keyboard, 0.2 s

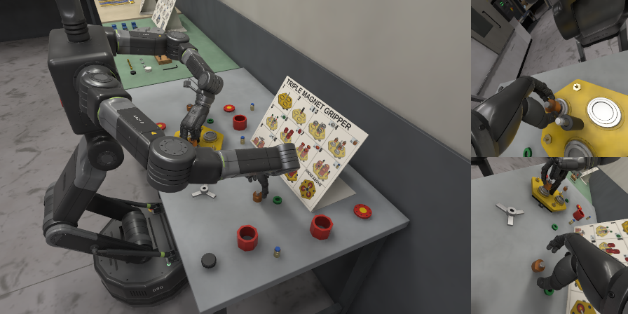R 73 714 695, 0 100 0, -40 0 92, 66, tips 15 6 125, 24 87 126, 7 88 125, -10 40 66, -22 39 59. L -164 696 920, 0 100 0, 59 1 80, 24, tips 15 -27 124, 23 -65 126, 5 -66 125, -10 -42 56, -22 -41 51. Base. Camera 1597, 0 65 76, 100 0 0

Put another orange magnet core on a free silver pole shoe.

R> f1 w1 x9 thumb 0 6 0 index 0 -5 0 middle 0 -5 0 L> f2 x15
